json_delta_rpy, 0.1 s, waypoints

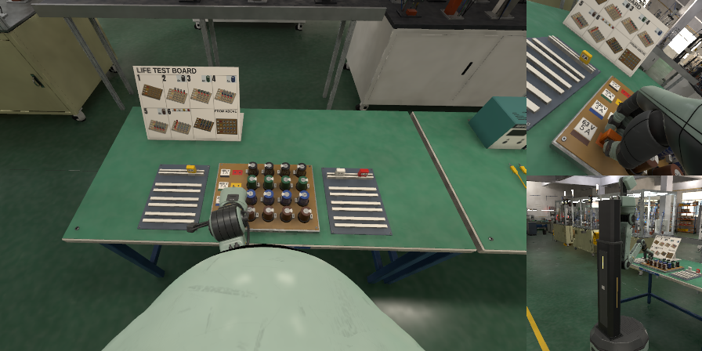R 451 106 50, 5 2 -100, 100 2 5, 10, tips 20 43 148, 31 72 149, 9 71 149, -14 51 67. Base. Head 0 55. Camera 101 0 769, 57 0 -82, 0 -100 0

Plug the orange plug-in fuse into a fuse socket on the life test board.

{"arm": {"position": {"x": 0.3, "y": 0.3, "z": -0.6}, "rotation": {"roll": 0.0, "pitch": 0.0, "yaw": 0.1}, "grip": 0.00, "thumb": {"thumb_x": 0.0, "thumb_y": 5.9, "thumb_z": -2.0}, "index": {"index_x": -1.0, "index_y": -3.1, "index_z": -1.0}, "middle": {"middle_x": 0.0, "middle_y": -3.1, "middle_z": -1.0}, "ring": {"ring_x": 0.0, "ring_y": -0.8, "ring_z": 0.5}}, "base": {"forward": 0.0, "left": 0.0, "turn_left": 0.1}, "head": {"pan": -0.3, "tilt": 0.0}}
